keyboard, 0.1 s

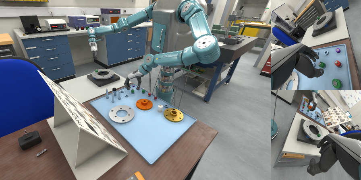R -328 412 1142, 0 100 1, 20 1 -98, 30, tips 16 16 107, 16 78 107, 6 44 74. L 1 463 764, 1 100 0, 99 -1 -13, 38, tips 15 -21 124, 23 -74 126, 6 -74 126. Base. Camera 514, 2 53 85, 100 -3 0

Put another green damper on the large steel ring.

L> f4 w1
